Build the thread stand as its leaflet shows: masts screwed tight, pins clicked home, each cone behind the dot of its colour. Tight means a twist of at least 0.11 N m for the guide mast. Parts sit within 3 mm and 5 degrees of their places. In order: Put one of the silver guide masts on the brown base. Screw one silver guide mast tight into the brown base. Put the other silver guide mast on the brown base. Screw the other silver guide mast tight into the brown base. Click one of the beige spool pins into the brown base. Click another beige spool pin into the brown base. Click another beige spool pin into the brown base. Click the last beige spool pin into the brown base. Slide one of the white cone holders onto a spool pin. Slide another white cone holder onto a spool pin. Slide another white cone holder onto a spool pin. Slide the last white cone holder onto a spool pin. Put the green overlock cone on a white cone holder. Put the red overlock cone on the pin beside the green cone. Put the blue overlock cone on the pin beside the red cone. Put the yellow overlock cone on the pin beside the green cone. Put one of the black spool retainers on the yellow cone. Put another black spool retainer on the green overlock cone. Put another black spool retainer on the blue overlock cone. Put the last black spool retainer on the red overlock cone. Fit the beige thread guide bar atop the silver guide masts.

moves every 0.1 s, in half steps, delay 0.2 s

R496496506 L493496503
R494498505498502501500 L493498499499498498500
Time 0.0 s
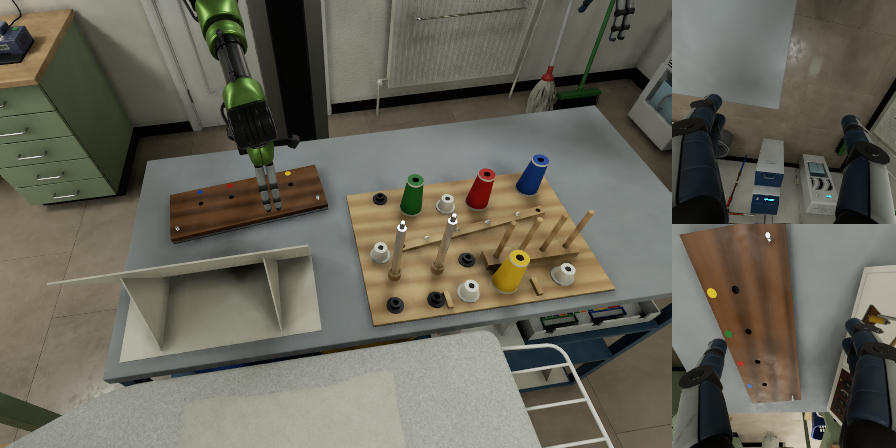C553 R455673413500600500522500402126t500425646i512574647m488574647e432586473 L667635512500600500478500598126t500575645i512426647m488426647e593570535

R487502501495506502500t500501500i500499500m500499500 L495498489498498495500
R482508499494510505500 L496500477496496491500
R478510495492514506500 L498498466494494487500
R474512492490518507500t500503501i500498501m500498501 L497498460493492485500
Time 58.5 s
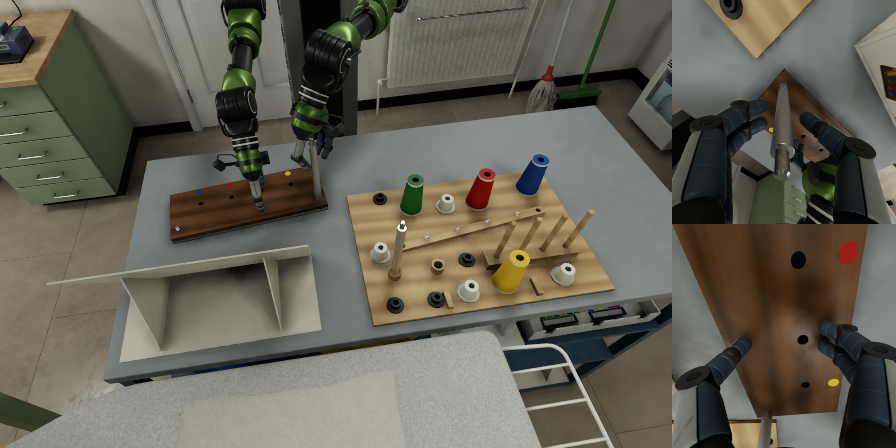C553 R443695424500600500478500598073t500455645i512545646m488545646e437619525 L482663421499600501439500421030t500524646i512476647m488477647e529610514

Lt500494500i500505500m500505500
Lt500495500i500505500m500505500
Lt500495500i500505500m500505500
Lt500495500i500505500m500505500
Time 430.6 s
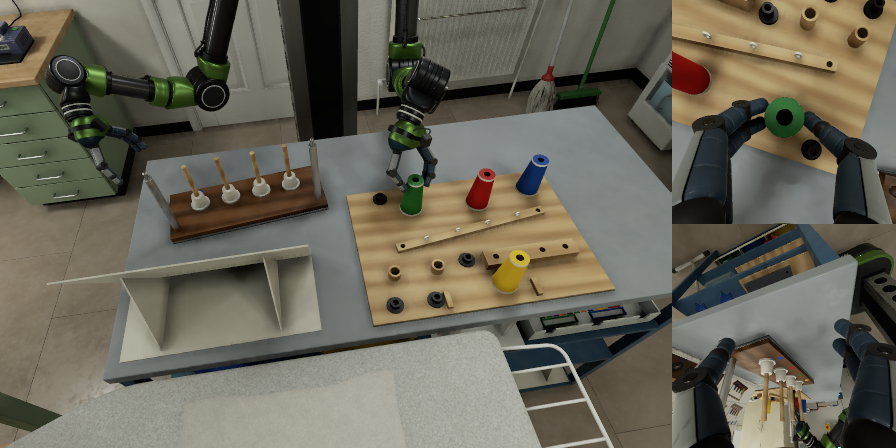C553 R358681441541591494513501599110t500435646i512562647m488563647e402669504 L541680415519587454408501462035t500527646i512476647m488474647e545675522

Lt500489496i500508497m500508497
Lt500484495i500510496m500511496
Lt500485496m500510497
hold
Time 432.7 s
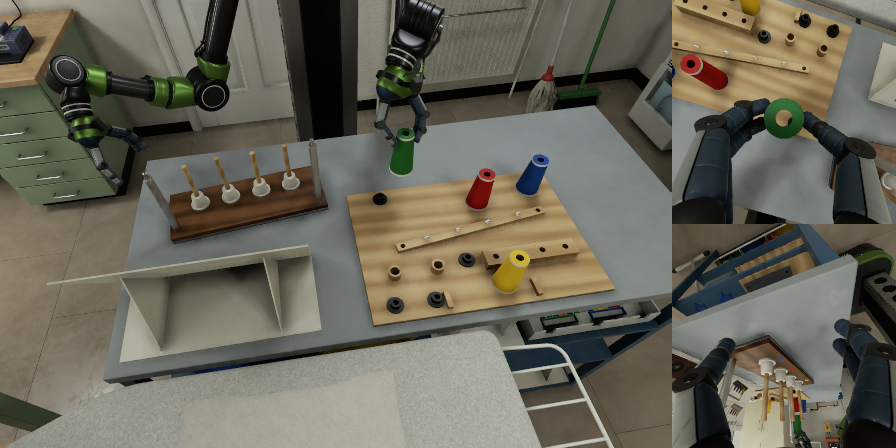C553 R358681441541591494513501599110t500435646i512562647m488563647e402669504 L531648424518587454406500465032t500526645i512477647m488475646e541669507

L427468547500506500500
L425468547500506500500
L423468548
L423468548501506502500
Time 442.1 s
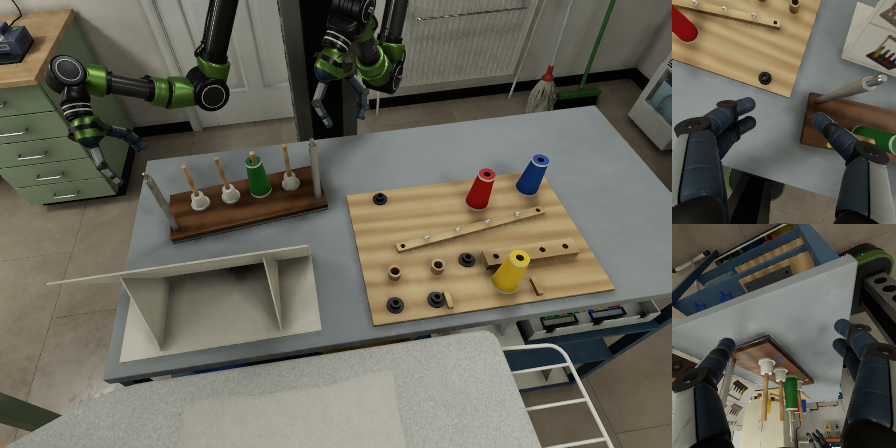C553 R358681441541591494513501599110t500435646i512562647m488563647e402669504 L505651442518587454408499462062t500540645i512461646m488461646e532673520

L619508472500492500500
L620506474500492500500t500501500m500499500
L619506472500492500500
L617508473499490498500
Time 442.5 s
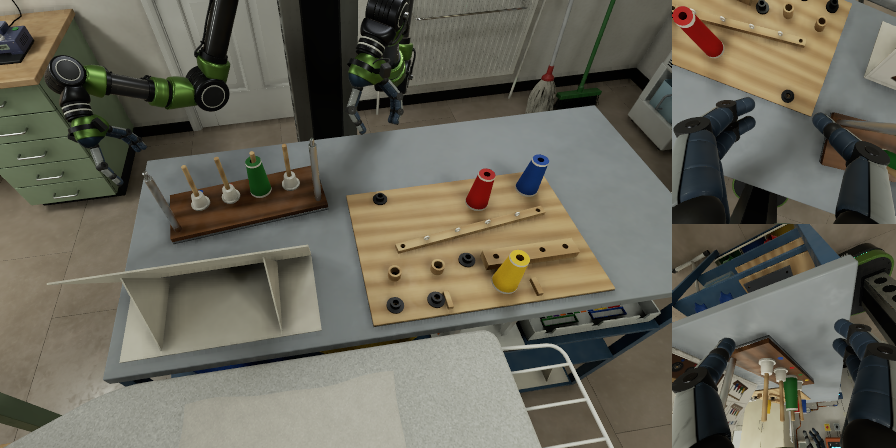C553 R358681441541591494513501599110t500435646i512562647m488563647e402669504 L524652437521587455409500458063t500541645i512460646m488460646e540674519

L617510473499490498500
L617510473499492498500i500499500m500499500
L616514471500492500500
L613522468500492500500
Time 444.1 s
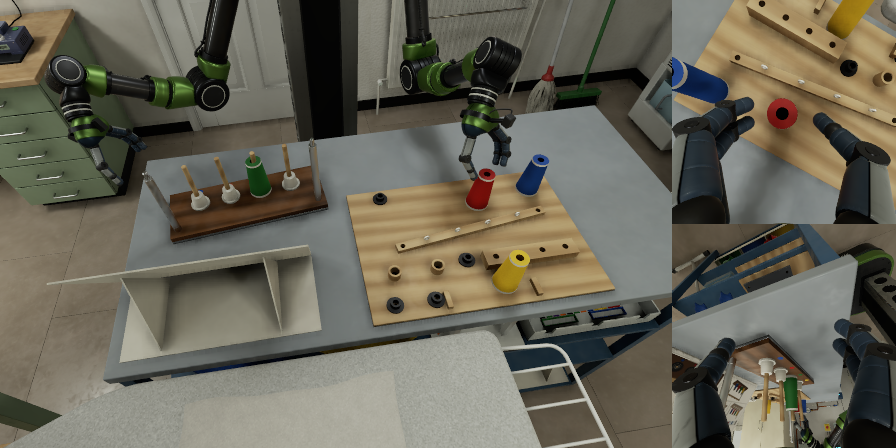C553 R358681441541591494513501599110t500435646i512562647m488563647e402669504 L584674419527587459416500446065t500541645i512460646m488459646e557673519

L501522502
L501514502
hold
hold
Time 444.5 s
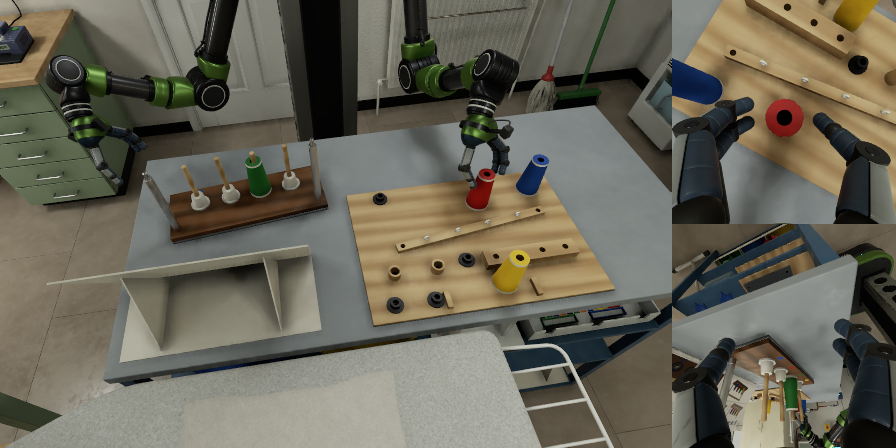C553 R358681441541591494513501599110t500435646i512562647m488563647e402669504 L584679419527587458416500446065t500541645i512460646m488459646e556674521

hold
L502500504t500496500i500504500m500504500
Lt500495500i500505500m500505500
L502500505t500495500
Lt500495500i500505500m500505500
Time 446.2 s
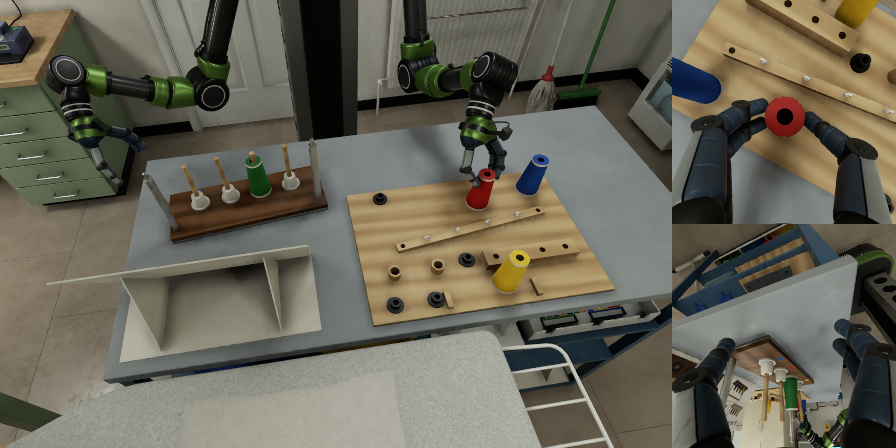C553 R358681441541591494513501599110t500435646i512562647m488563647e402669504 L584680419527587458416500446037t500530645i512475646m488476646e556674522

Lt500493498i500506499m500503499
hold
Lm500504499
Lt500493499i500505499m500506499
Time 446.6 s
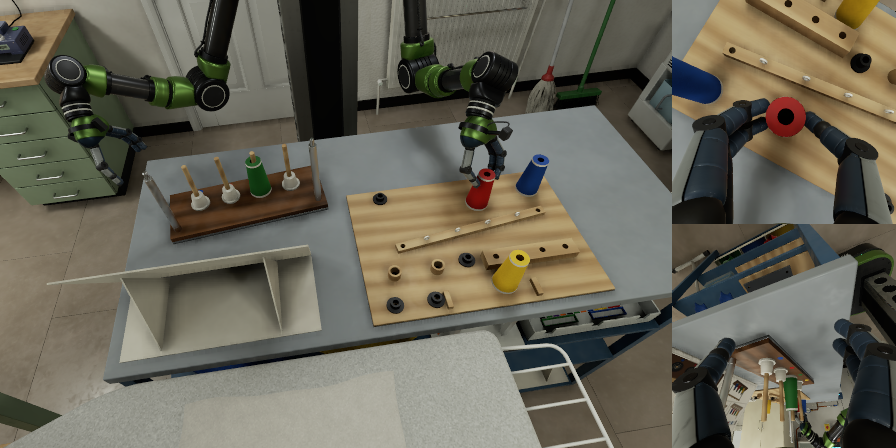C553 R358681441541591494513501599110t500435646i512562647m488563647e402669504 L584680419527587458416500446034t500528645i512477646m488476646e556674522

Lt500492498i500507498m500507498
L501492502
L501480502t500492498m500507498
L501468502
L499458503
L492452506
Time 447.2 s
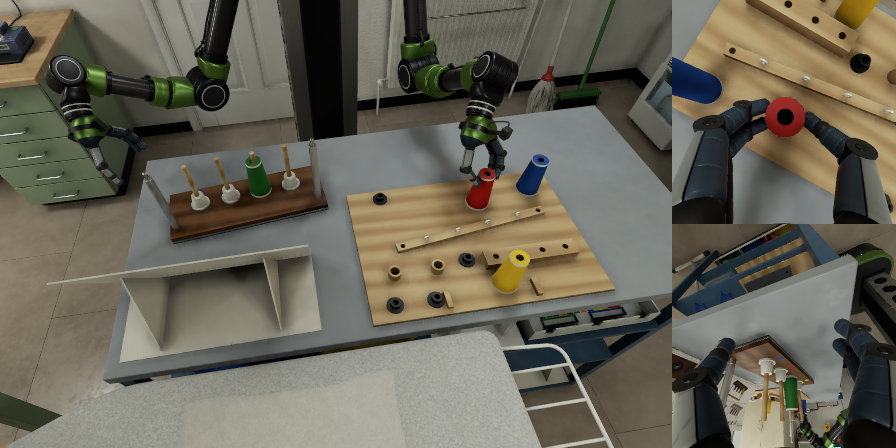C553 R358681441541591494513501599110t500435646i512562647m488563647e402669504 L584678419527587458416500446033t500527645i512477646m488477646e557674521

L484448507t500490498i500508498m500508498
L471446509500502500500t500489498i500509498m500509498
L457446513500504500500t500488497i500510497m500510497
L443444515503506501500
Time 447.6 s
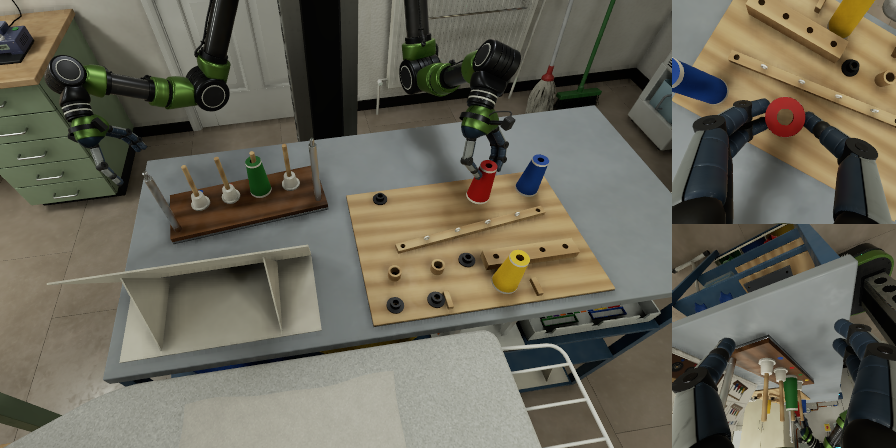C553 R358681441541591494513501599110t500435646i512562647m488563647e402669504 L582671419527587458416500446033t500527645i512477646m488477646e557672517

L431444518503508501500
L423440520501508502500
L416440523501508502500
L412442525501508502500
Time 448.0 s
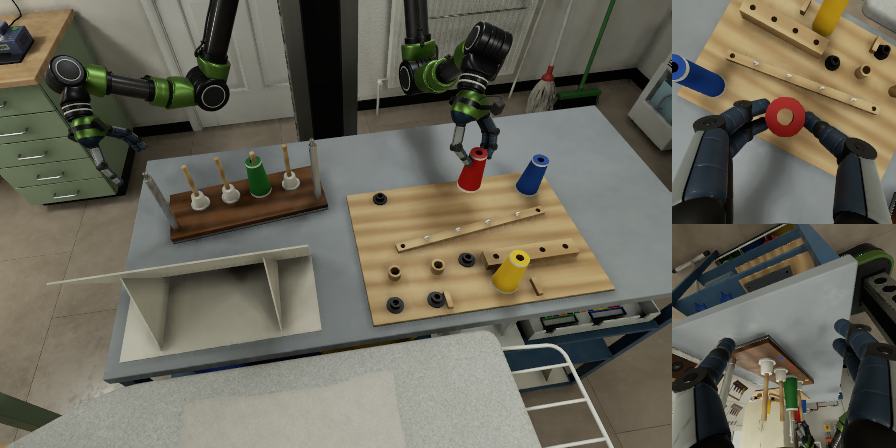C553 R358681441541591494513501599110t500435646i512562647m488563647e402669504 L573662421525587458414500449033t500527645i512477646m488477646e555671514

L410448525503510501500
L409454526503510501500
L406460530501510502500
L402464531501510502500
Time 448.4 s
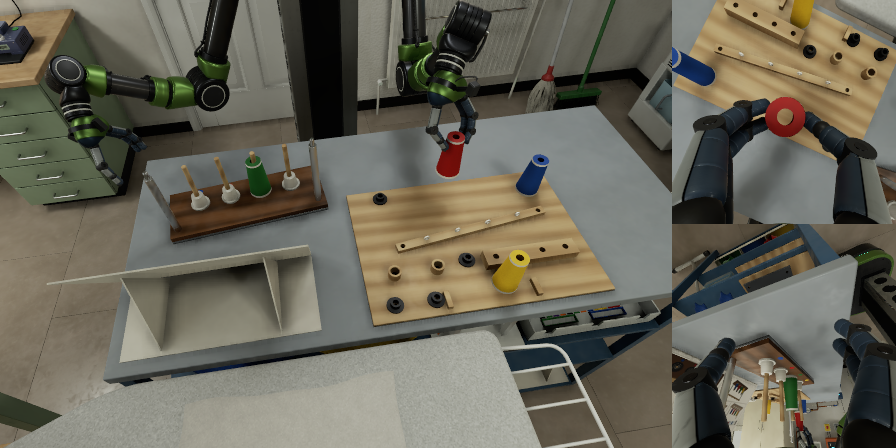C553 R358681441541591494513501599110t500435646i512562647m488563647e402669504 L558653425523588457412501453033t500527645i512477646m488477646e551670510

L399470535501510502500
L400470537501510502500
L401470539501510502500
L403468538501510502500
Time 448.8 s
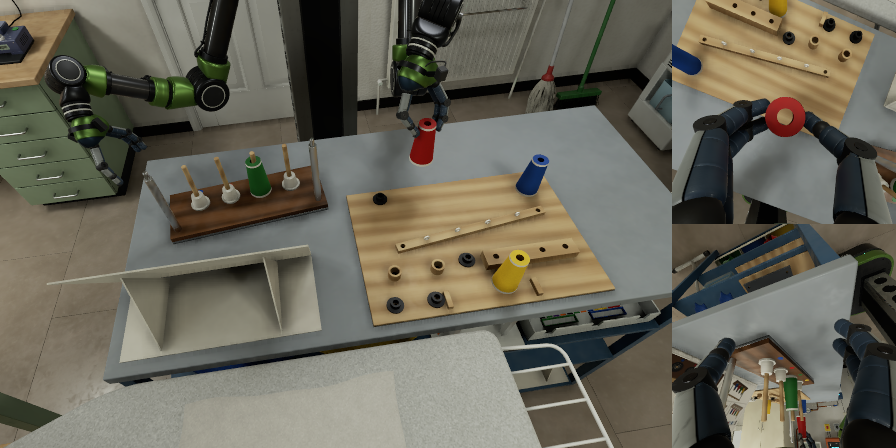C553 R358681441541591494513501599110t500435646i512562647m488563647e402669504 L541647429520588457409500458033t500527645i512477646m488477646e545670509

L406466534501510502500
L407466532500510500500
L405468532500508500500
L402470531503508501500
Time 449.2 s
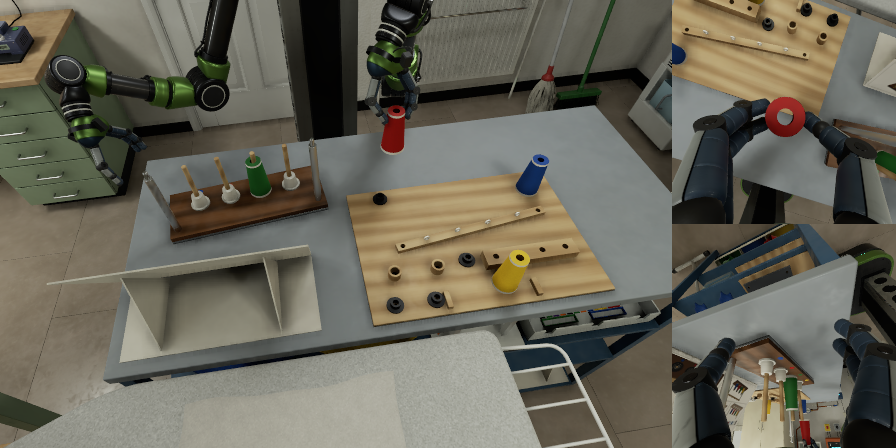C553 R358681441541591494513501599110t500435646i512562647m488563647e402669504 L525642435517588456407500464033t500527645i512477646m488477646e537668506

L402472527501508502500
L403476523501510502500
L401482514500510500500
L396486508500508500500
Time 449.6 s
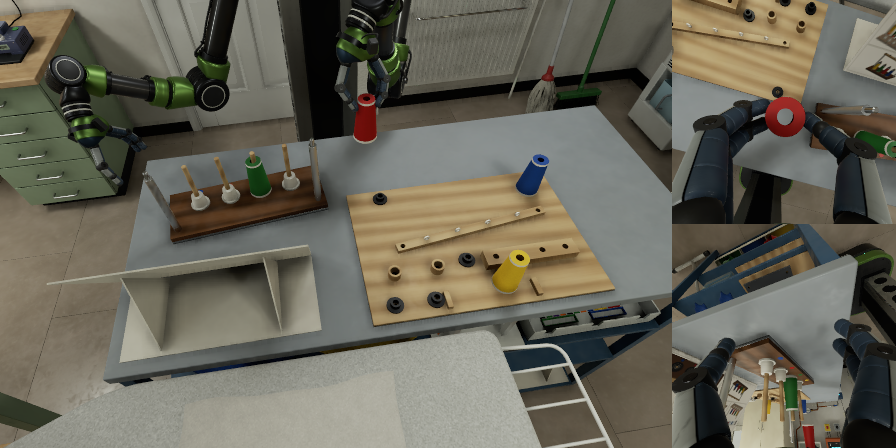C553 R358681441541591494513501599110t500435646i512562647m488563647e402669504 L508637439515588456405500468033t500527645i512477646m488477646e528665504

L393488503500508500500
L393490501501508502500
L394492498501508502500
L396494495
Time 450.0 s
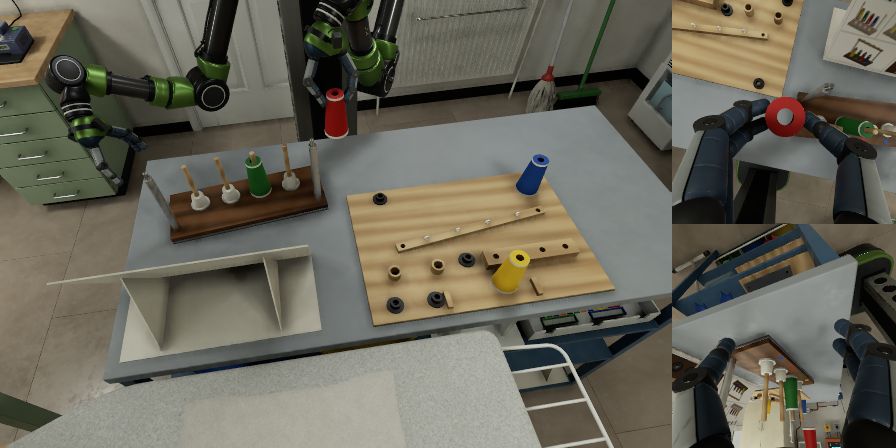C553 R358681441541591494513501599110t500435646i512562647m488563647e402669504 L491635440514588455404501472033t500527645i512477646m488477646e518662503

L396494488498506501500
L396496484
L397496481
L397500481
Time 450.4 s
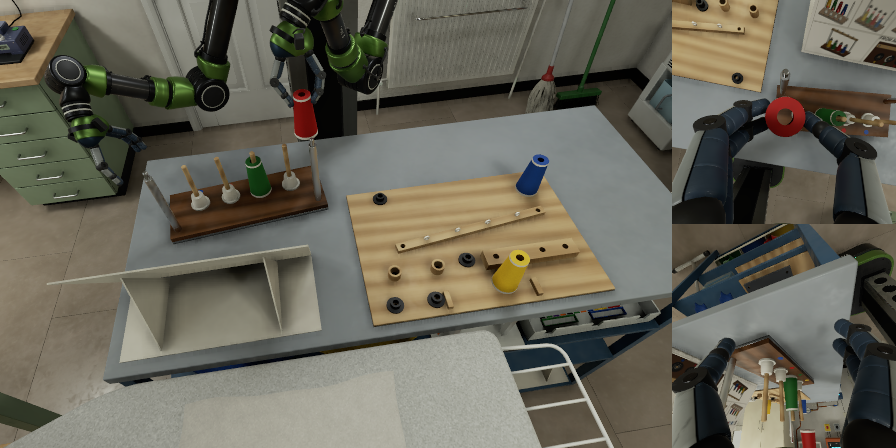C553 R358681441541591494513501599110t500435646i512562647m488563647e402669504 L473634438512589455403501476033t500527645i512477646m488477646e509658503

L399502480
L399504482501502502500
L402502483
L407500483
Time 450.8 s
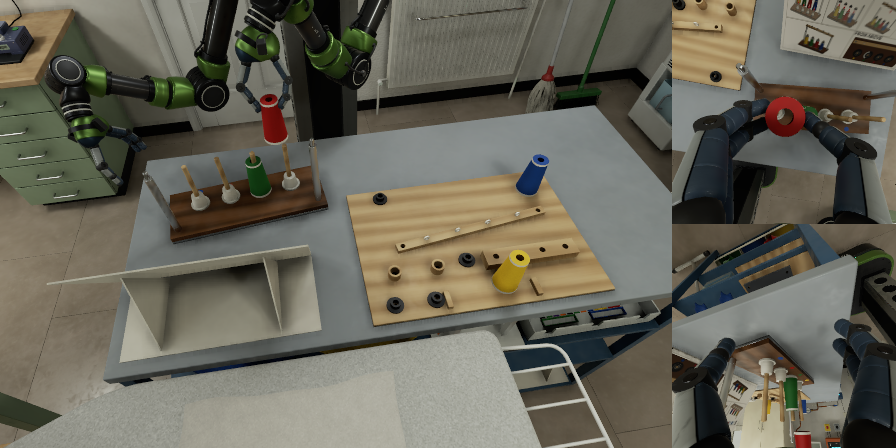C553 R358681441541591494513501599110t500435646i512562647m488563647e402669504 L453635434512589455403501476033t500527645i512477646m488477646e500653502

L412498481498502501500
L417500483
L426500483
L434502486
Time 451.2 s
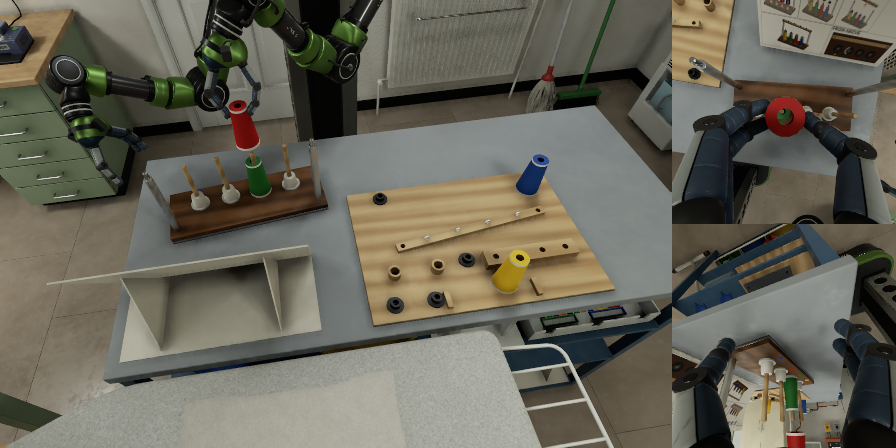C553 R358681441541591494513501599110t500435646i512562647m488563647e402669504 L439635431511589456403501477033t500527645i512477646m488477646e493647501

L446506487
L454510490
L461510491
L472508495
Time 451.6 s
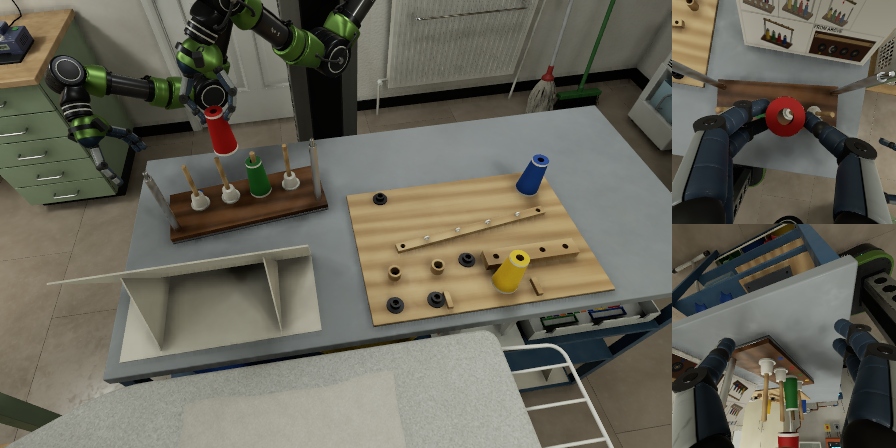C553 R358681441541591494513501599110t500435646i512562647m488563647e402669504 L428636428511589455403501477033t500527645i512477646m488477646e489642500

L486506498
L496504500
L501502502
hold
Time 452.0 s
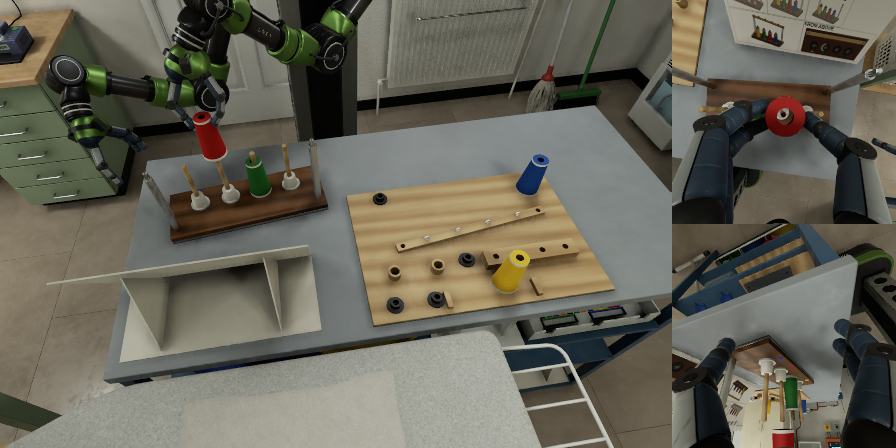C553 R358681441541591494513501599110t500435646i512562647m488563647e402669504 L424638426511589455403501478032t500527645i512477646m488477646e487641500

hold
L502498504
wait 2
L502508504
L502522504498500501500
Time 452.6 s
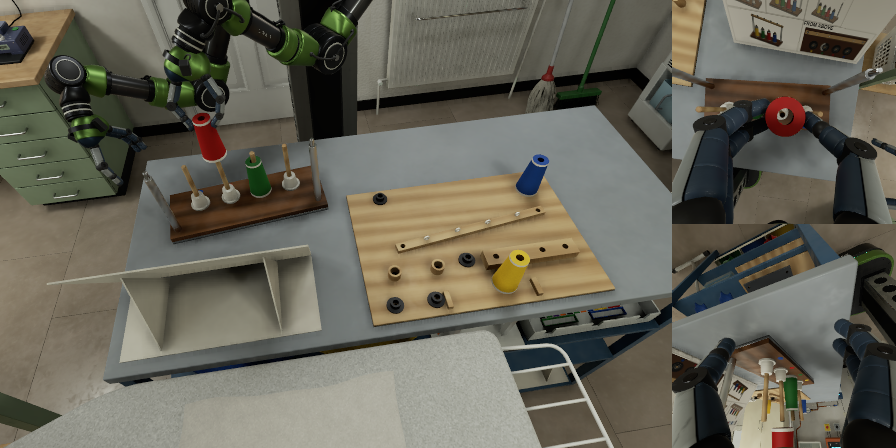C553 R358681441541591494513501599110t500435646i512562647m488563647e402669504 L424639426511589455403500478032t500527645i512477646m488477646e487641501

L503538503496500500500
L504548505
L504554505
L503554503
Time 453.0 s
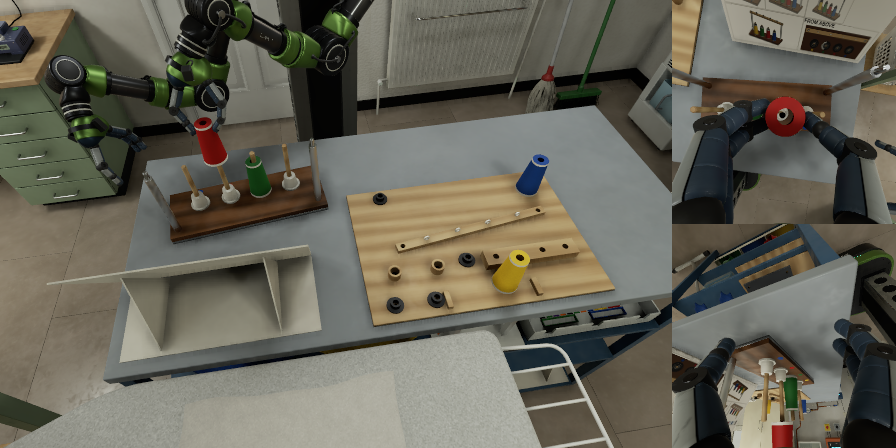C553 R358681441541591494513501599110t500435646i512562647m488563647e402669504 L424645426511588454403500478032t500527645i512477646m488477646e489644502

L503556503
L503556503
L503556503
L501556502
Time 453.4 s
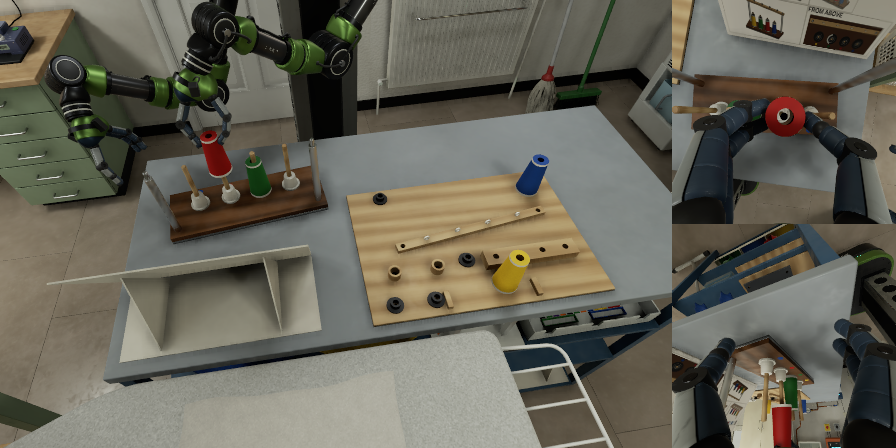C553 R358681441541591494513501599110t500435646i512562647m488563647e402669504 L424653426511588454403500478032t500527645i512477646m488477646e492648505

L503556501
L503554501
L507548501
L507540501
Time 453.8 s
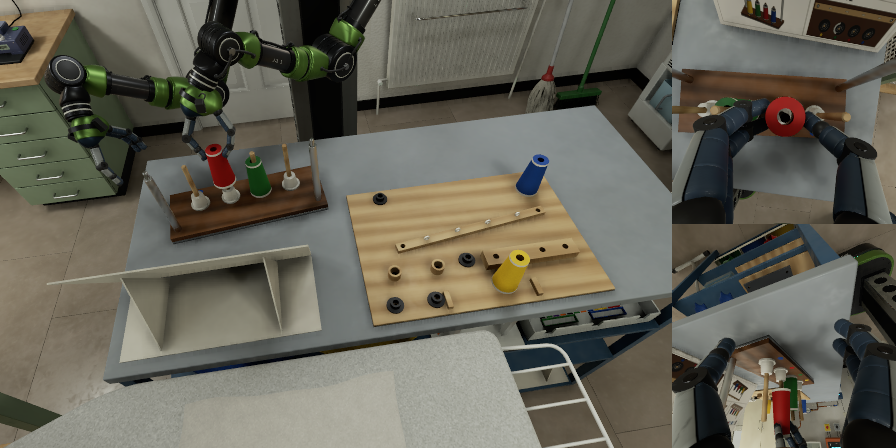C553 R358681441541591494513501599110t500435646i512562647m488563647e402669504 L424663426511588454403500478032t500527645i512477646m488477646e494652507

L505532502
L503530503
L501526502
L499524503
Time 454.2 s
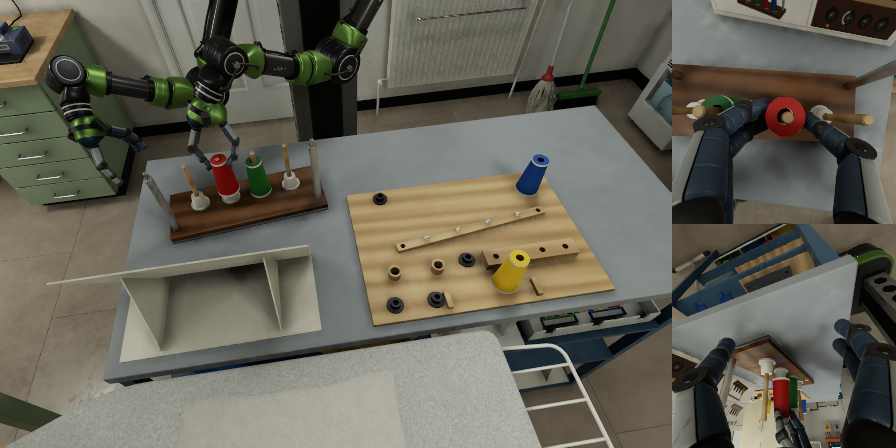C553 R358681441541591494513501599110t500435646i512562647m488563647e402669504 L425670426511588454403500478032t500527645i512477646m488477646e496654508

L500520504
L500516504
L500510504
L501506502
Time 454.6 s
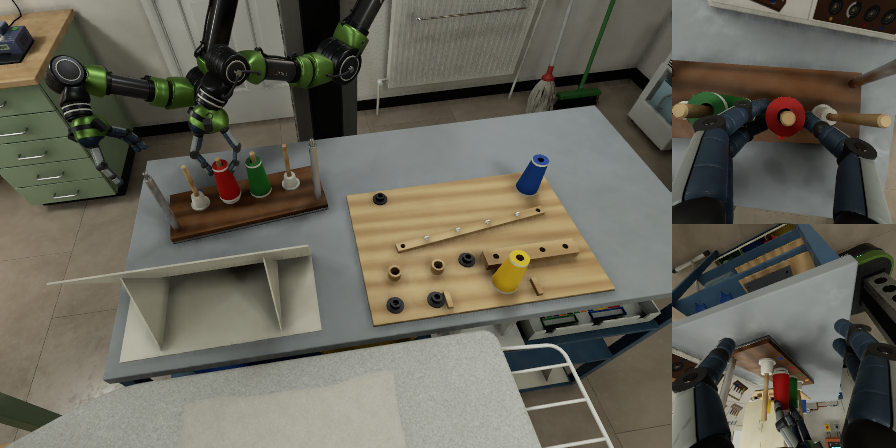C553 R358681441541591494513501599110t500435646i512562647m488563647e402669504 L424674426511588453403500478032t500527645i512477646m488477646e497655509

L501502502
hold
hold
L502498504
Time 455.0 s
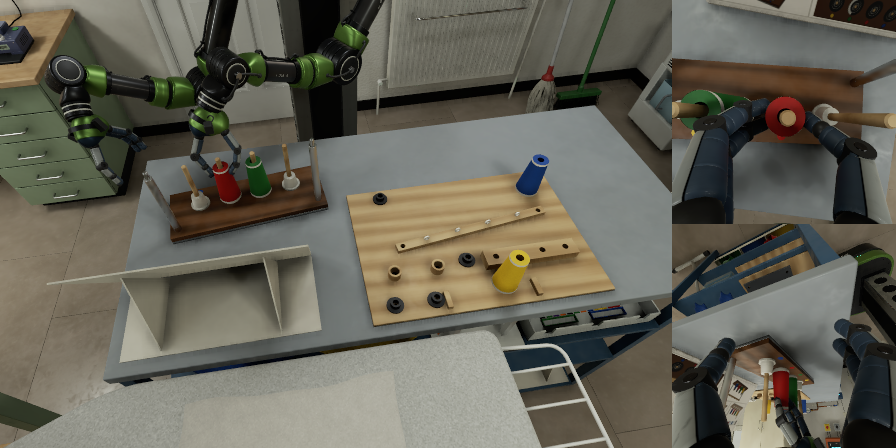C553 R358681441541591494513501599110t500435646i512562647m488563647e402669504 L424675426511588453403500478032t500527645i512477646m488477646e497655509

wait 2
L502500504
L502502504t500491498i500508498m500507498
Lt500497499i500503499m500502499
Lt500501500i500499500m500499500
Lt500502500i500498500m500498500
Lt500503500i500497500m500497500
Lt500504500i500496500m500496500
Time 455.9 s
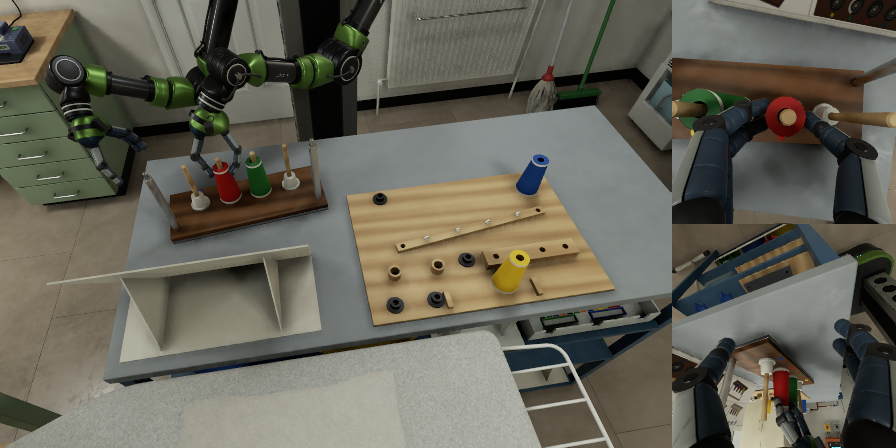C553 R358681441541591494513501599110t500435646i512562647m488563647e402669504 L424675426511588453403500478035t500528645i512476646m488476646e497655509

Lt500506500i500492500m500492500
Lt500503500
hold
hold
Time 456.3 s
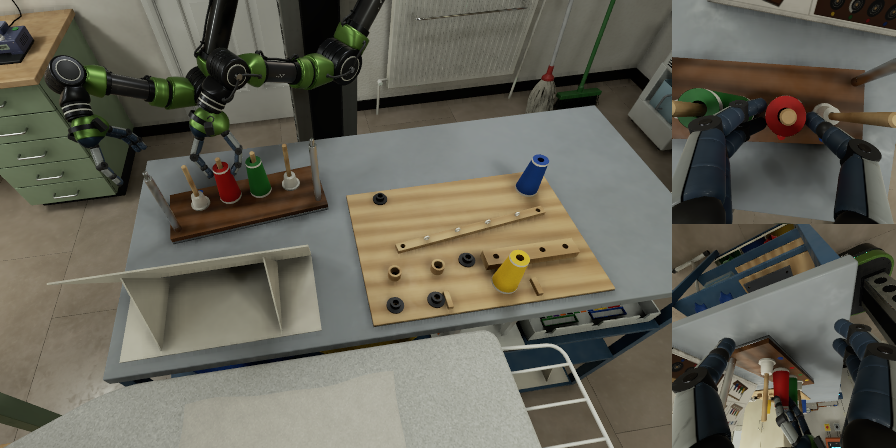C553 R358681441541591494513501599110t500435646i512562647m488563647e402669504 L424675426511588453403500478046t500533645i512470646m488470646e497655509

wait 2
L503492501t500502500i500498500m500498500
L503484501t500503500i500497500m500497500
L501466502
L501450506
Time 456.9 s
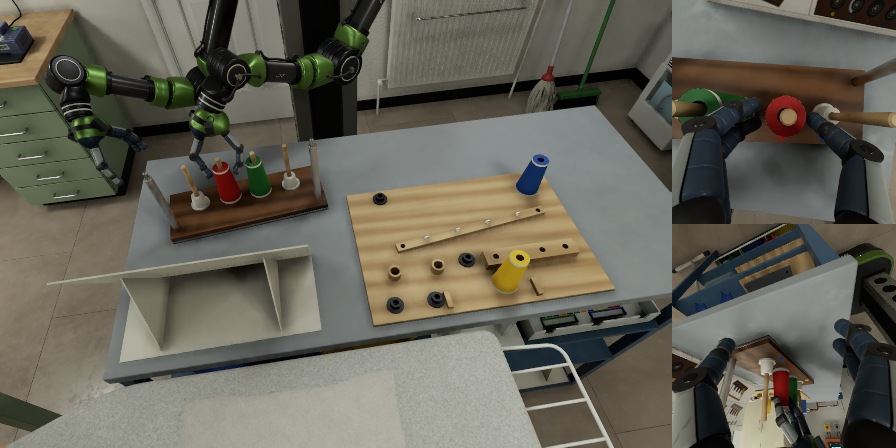C553 R358681441541591494513501599110t500435646i512562647m488563647e402669504 L424675426511588453403500478051t500534645i512466646m488467646e497655509

L502444508
L506444508497500499500
L510446507
L512442508
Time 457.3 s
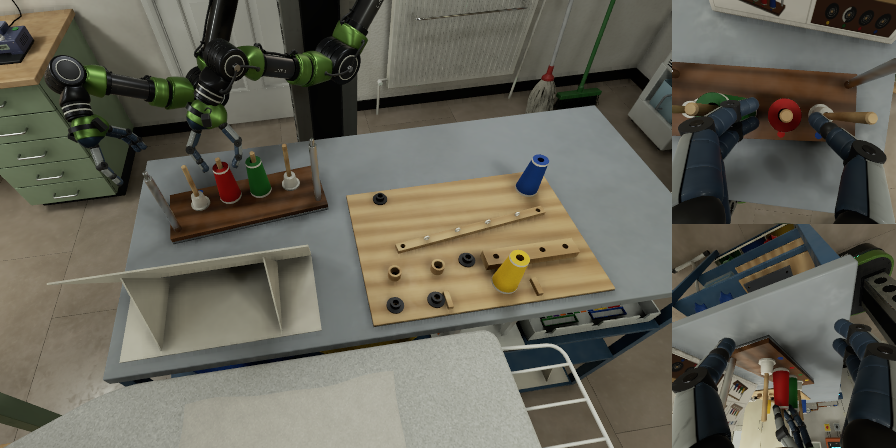C553 R358681441541591494513501599110t500435646i512562647m488563647e402669504 L424667427511588453403500478055t500536645i512465646m488465646e496653508

L516438510
L521434512498500501500t500501500i500499500m500499500
L541444517497498499500
L562460520497496499500
